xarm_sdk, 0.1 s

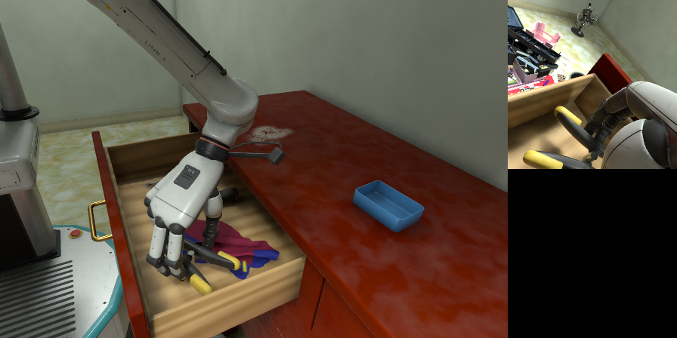R 442 430 655, 1 -2 -100, 44 -90 2, 53, tips 21 26 177, 34 101 178, 9 100 178, -15 61 79, -31 59 73. Camera 851 318 1111, -74 42 -52, 47 88 5
arm.set_servo_cartesian([442.3, 430.1, 654.9, 178.9, 0.1, 26.3])
arm.set_gripper_position(332)
arm.move_thumb(21.5, 25.8, 176.6)
arm.move_index(33.8, 101.0, 178.0)
arm.move_middle(8.8, 99.9, 177.8)
arm.move_ring(-14.7, 60.6, 79.4)
arm.move_little(-31.5, 59.1, 72.5)

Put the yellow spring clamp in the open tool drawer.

arm.set_servo_cartesian([443.0, 428.9, 636.8, 178.8, 0.2, 24.3])
arm.set_gripper_position(240)
arm.move_thumb(24.1, 52.7, 171.6)
arm.move_index(32.4, 87.5, 175.1)
arm.move_middle(8.8, 88.4, 174.3)
arm.move_ring(-15.0, 61.0, 79.0)
arm.move_little(-30.5, 59.1, 73.1)
